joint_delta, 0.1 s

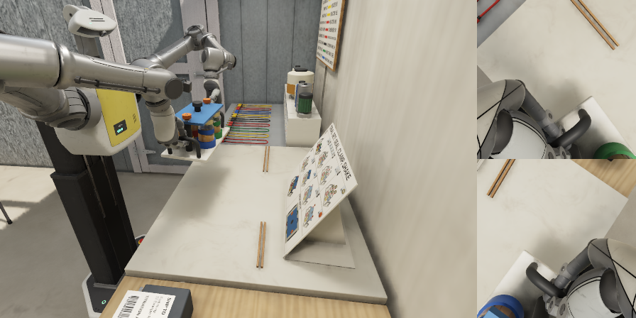R joints 114 86 -108 132 -63 55 -30, 403 -141 277, 8 83 -55, -3 -55 -84, 0, tips 19 53 131, 25 62 136, 6 53 133, -11 57 131. L joints 106 82 -102 125 -60 58 -42, 427 131 270, -6 -83 -55, -5 -55 83, 0, tips 17 -41 134, 25 -55 136, 7 -49 133, -11 -51 130. Torso joints 702. Base. Camera 686 -865 583, -13 88 -46, 99 14 -2

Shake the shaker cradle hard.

R398462459498389406512500t503531481i495473487m500493496r500496498 L404465465492411411493500t505459477i494525487m498507495r500504498 B500500500
